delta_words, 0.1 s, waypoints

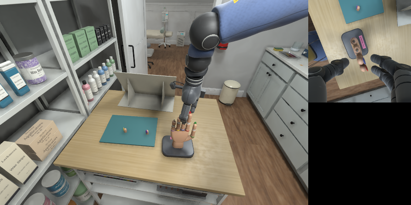R 144 433 469, 2 99 10, 44 -10 89, 52, tips 0 -37 177, 15 35 178, -15 40 178. Camera 1569, 0 61 79, 100 0 0

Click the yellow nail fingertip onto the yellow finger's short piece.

R up 16 away 1 tipaway 0 close 1t500500500i500500500m500496500
